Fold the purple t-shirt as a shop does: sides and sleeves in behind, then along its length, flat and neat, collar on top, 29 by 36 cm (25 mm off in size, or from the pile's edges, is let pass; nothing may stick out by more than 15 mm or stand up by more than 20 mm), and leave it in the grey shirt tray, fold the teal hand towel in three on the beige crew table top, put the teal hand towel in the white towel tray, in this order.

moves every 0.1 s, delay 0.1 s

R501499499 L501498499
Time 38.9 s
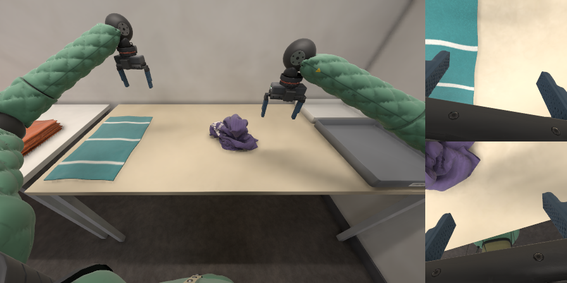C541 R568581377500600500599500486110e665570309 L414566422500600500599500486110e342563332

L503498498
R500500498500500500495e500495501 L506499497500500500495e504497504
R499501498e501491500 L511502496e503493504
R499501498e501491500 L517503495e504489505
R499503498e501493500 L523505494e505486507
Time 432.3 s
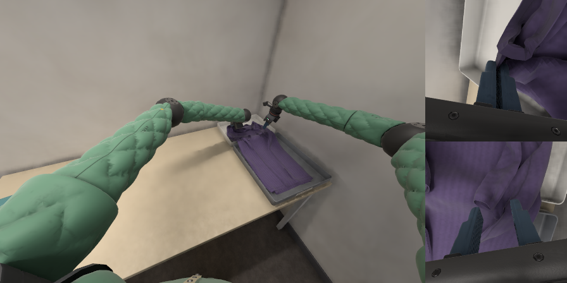C541 R595650456491596526573488568036e647572324 L539662479477575562527566430003e457573372

R498502495497513503500
R498501496498511502500e488505510
R498500497498508502500
R498499498499505501500
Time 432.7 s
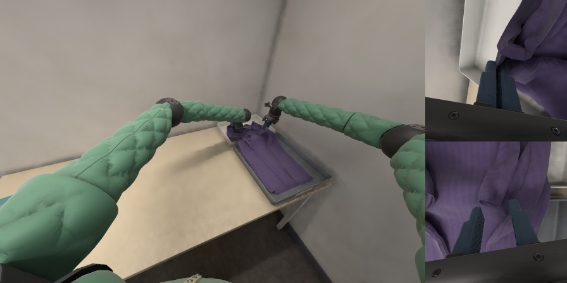C541 R595652454491597524585494553033e647573324 L539662479477575562527566430003e457573372

hold
hold
hold
hold
hold
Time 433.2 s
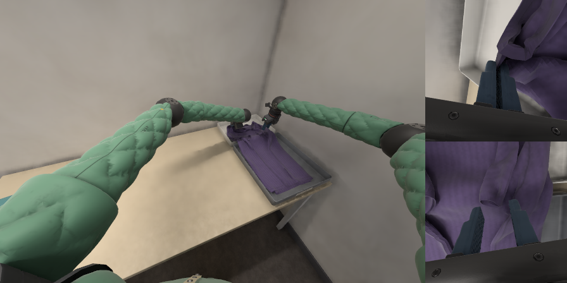C541 R594652454492597523587496549033e647573324 L539662479477575562527566430003e457573372

L499497498
hold
hold
L498498498
hold
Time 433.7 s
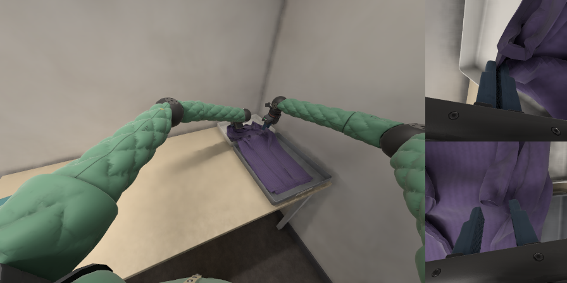C541 R594652454492597523587496549033e647573324 L539662479477575562527566430003e456573372

hold
R497503501
R495508502500500500503 L499498499
R493514503
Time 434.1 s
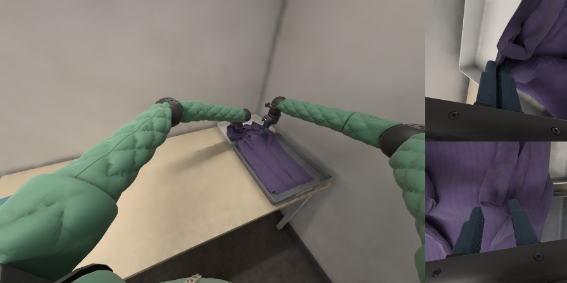C541 R594653454491597523587496549033e647573325 L539662479477575562527566430003e456573372

R494517503500500500495
R496518501
R498517500
R498514499
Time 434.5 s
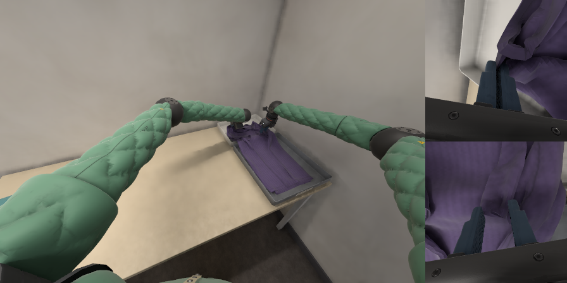C541 R592661455491597523587496549031e644577326 L539662479477575562527566430003e456573371

R499510499500500500494
R500505499
R501501500500500500490
R501498500500500500490e488504508
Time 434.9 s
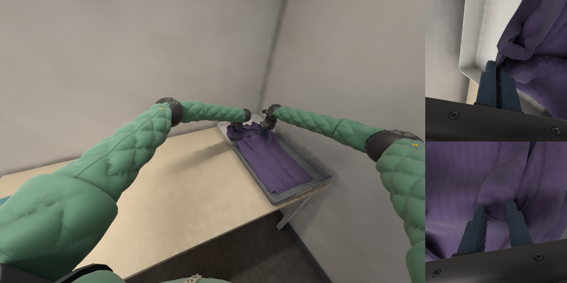C541 R592665455491597523587497549016e642580327 L539662479477575562527566430003e456573372

R502498500500500499495
R503497500
R503498500500500500497
R503498500
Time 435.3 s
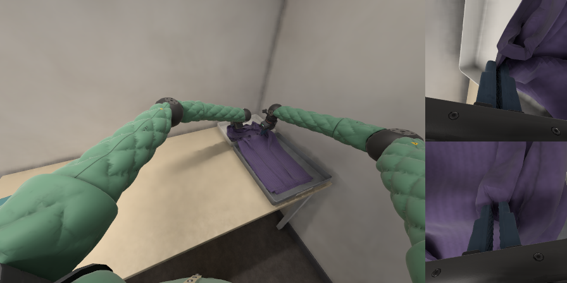C541 R594665456492597523587496549003e642579327 L539662479477575562527566430003e456573372

R502498500500500500495
R501498500
hold
R500498499
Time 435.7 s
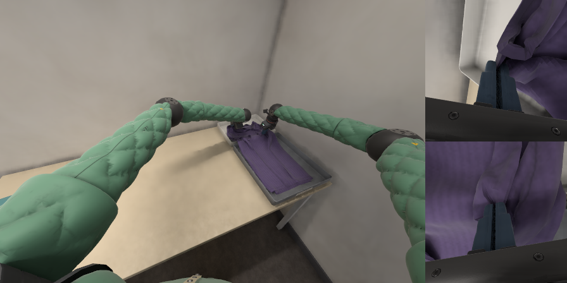C541 R595665456491597523587496549002e642579327 L539662479477575562527566430003e456573372

hold
hold
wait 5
R497492498500500501500
R496486498499500503500
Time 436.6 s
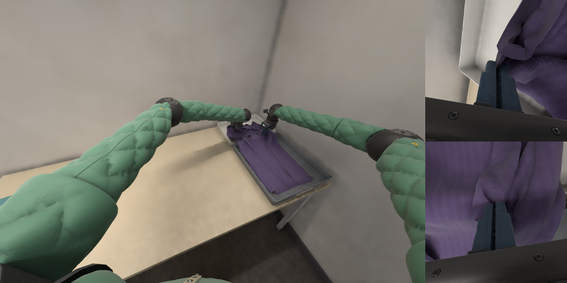C541 R595665456491597523587496549002e642579327 L539662479477575562527566430003e456573372

R495478497498500505500
R493473497498500507500
R491470496497500508500
R490471496496500508500e491498506
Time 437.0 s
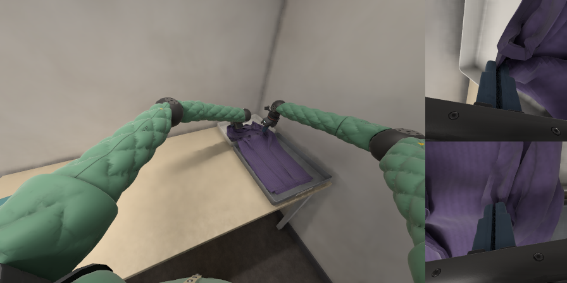C541 R593658456485597521587503549002e644578326 L539662479477575562527566430003e456573372

R489474496496500509500
R487474495497500510500
R485476493496500510500
R485475493496500511500
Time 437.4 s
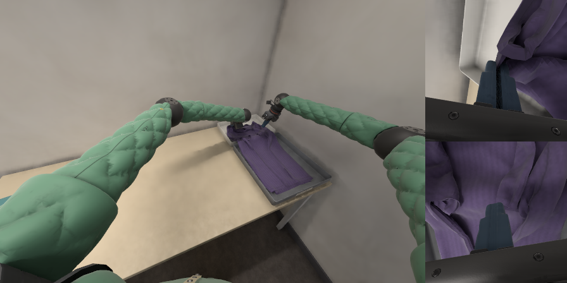C541 R589648454473595516586517548000e645576325 L539662479477575562527566430003e456573372

R484476494496500511500
R485479494496500510500
R487483495497500508500
R491489496498500505500
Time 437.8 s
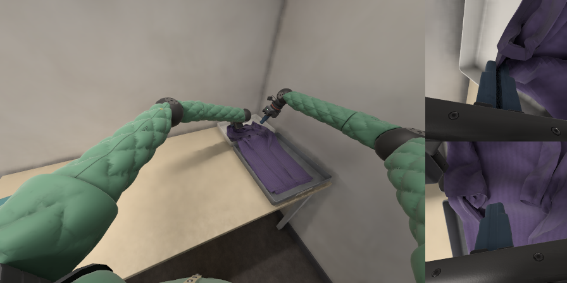C541 R583639452459590511582532547000e646577325 L539662479477575562527566430003e456573372

R495494498e488502509
hold
R499497499500500500500
hold
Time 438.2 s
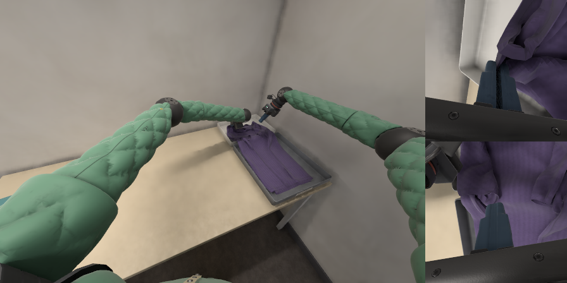C541 R581636452455589509581536546000e646576325 L539662479477575562527566430003e456573372

hold
R502502499500500498514
R504507500501500495523
R508513502502499491500
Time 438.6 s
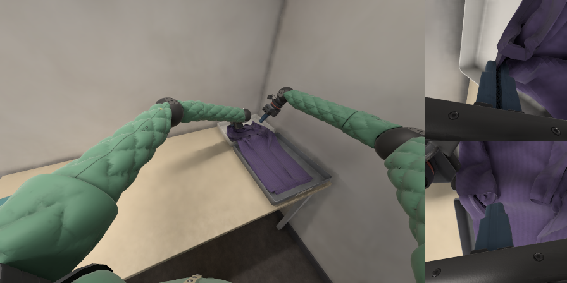C541 R582637452456589509581535546008e646576325 L539662479477575562527566430003e456573372

R511517503503499488516
R513522503503500486500
R512524503503500486511
R510525503503499487500e482504513
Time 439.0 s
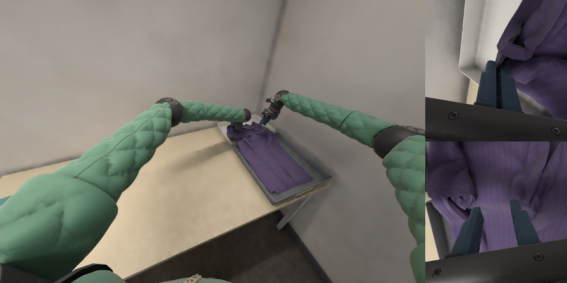C541 R587646453471595512586520548044e644576326 L539662479477575562527566430003e456573372

R507524502503499488500
R504524501502500490500
R502525500500500492500
R501526500499500493500
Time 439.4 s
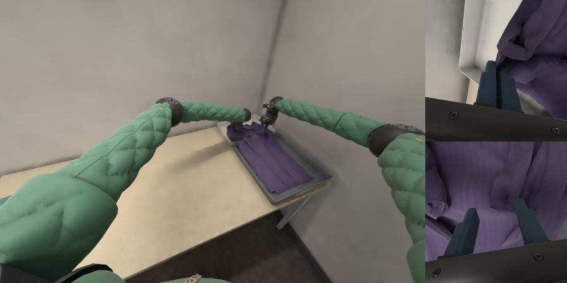C541 R590656454486598515587505549046e642576328 L539662479477575562527566430003e456573372

R500525499500500493500
R499520499500500495500
R500512500500500497492e481509511
R500505500
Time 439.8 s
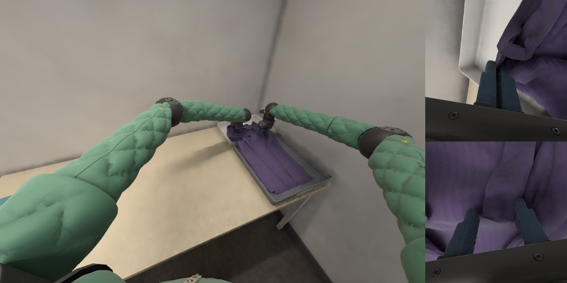C541 R591667455494599514587499549046e638579330 L539662479477575562527566430003e456573371

R500500500500500499485
R501498500
R501498500500500500490
R503498500
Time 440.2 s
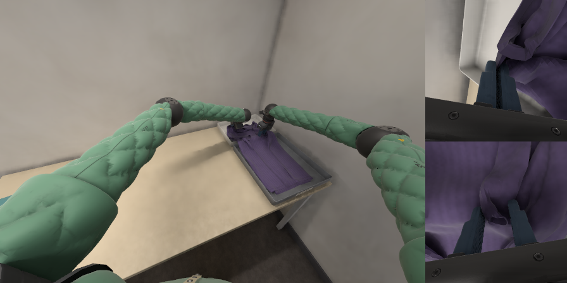C541 R591668455495599514587498549022e637579331 L539662479477575562527566430003e456573372

R503498500500500500490
R503498500500500500490
R503498500500500500496
R503498500
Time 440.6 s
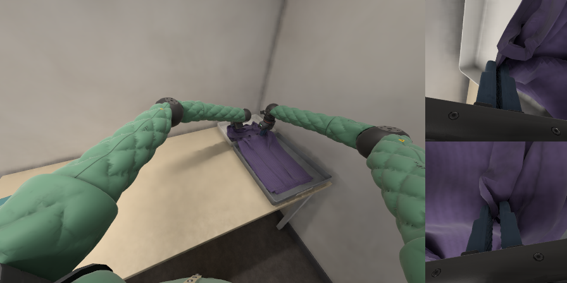C541 R593668456495599514587498549006e637579331 L539662479477575562527566430003e456573372

R502498500
hold
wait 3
R500498499
hold
